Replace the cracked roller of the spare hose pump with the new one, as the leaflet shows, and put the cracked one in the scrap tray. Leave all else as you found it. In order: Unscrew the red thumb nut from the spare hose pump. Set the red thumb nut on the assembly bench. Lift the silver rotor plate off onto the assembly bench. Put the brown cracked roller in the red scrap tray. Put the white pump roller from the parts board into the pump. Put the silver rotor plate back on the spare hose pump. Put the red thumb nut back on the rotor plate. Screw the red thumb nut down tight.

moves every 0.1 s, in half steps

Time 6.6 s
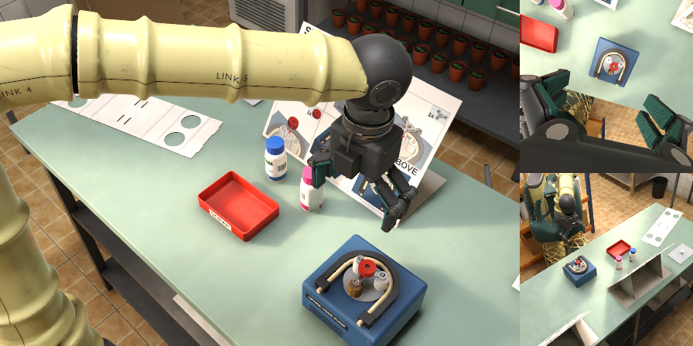C547 R528653378500600500573500432112e411574355

R513500465500506500500e510500501 B500500514
R513500467500506500500 B500500513
R511498469500506500500 B500500512
R511498469e506500501 B500500511
R510500471500504500500 B500500510
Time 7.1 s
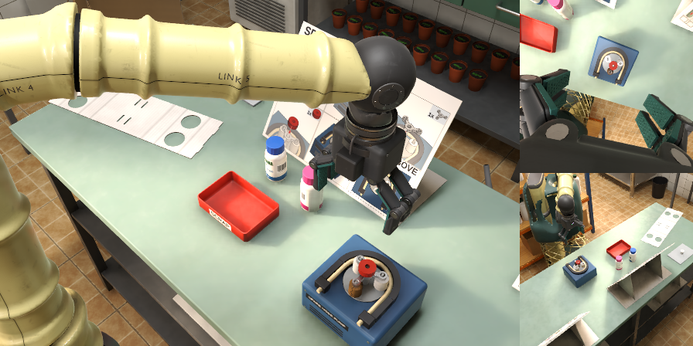C547 R529653377500600501573501432112e412574357

R508500475498506500500 B500500509
R508498477 B500500508
R508498479500504498500 B500500507
R508500481e504500502 B500500507
R505500484500502500500 B500500506
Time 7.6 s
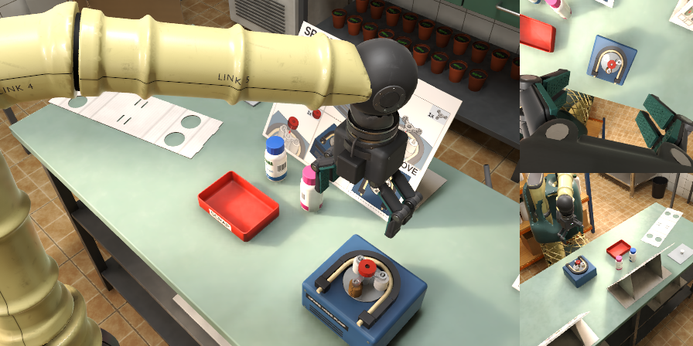C547 R529653376500600500572500431112e412574358

R505500486500502500500 B500500504
R505500486500502500500 B500500503
R503498488500502500500
R501498492 B500500501
R501500494500502500500
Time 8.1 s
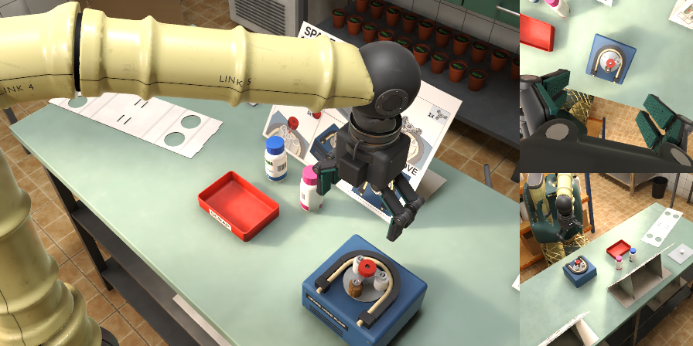C547 R529653374500600500572500430112e412573357

R502500496
R502500496
hold
hold
hold
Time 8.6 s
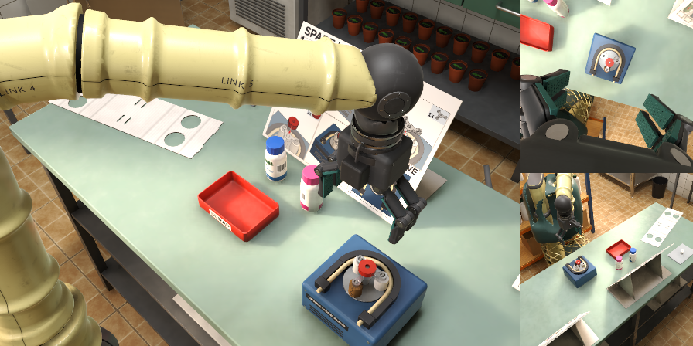C547 R530653373500600500571500430112e413573357

R502520504500500500486e505506530
R507542509500500500472e509512559
R511560517e515520585
R513566515500502500476e518526599
R513568513e523532604
